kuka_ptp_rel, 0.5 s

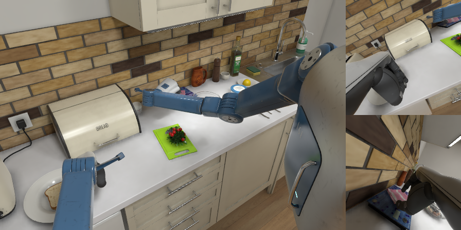R joints 29 35 -8 56 -40 -96 109, 649 -884 975, -9 -62 -78, -45 -67 59, 19, tips 22 38 176, 22 95 178, 9 62 105, -14 57 93, -30 56 85. L joints 71 23 -89 87 67 -40 28, 758 -123 1029, -10 -21 -97, -72 69 -8, 0, tips 30 -63 114, 25 -67 177, 9 -62 105, -14 -57 94, -32 -55 85. Torso joints 568. Camera 370 439 1765, 16 -80 -58, -98 -19 -2

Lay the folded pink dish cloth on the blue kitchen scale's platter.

R: PTP_REL {A1 -1.60, A2 0.68, A3 0.70, A4 4.03, A5 0.33, A6 -2.00, A7 -1.74}
R: GRIP(18.5)
L: PTP_REL {A1 0.00, A2 0.03, A3 0.01, A4 0.06, A5 -0.05, A6 -0.01, A7 0.05}
